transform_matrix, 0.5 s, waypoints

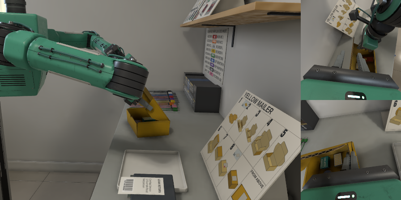R 578 -93 137, 78 -2 -63, -6 -100 -5, 2. L 539 12 257, 44 -76 -47, -74 -1 -67, 38. Base. Camera 278 -1143 457, 27 93 -25, 96 -27 3
right matrix: 0.626 -0.064 0.777 0.578 -0.078 -0.997 -0.019 -0.093 0.776 -0.049 -0.629 0.137; gripper: 0.002
left matrix: -0.505 -0.744 0.437 0.539 -0.645 -0.011 -0.764 0.012 0.573 -0.668 -0.474 0.257; gripper: 0.038
base: 0.000 0.000 0.000

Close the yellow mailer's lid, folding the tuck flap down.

right matrix: 0.629 -0.069 0.775 0.578 -0.078 -0.997 -0.025 -0.093 0.774 -0.045 -0.632 0.136; gripper: 0.000
left matrix: -0.510 -0.745 0.430 0.552 -0.640 -0.005 -0.768 0.012 0.574 -0.667 -0.474 0.231; gripper: 0.000
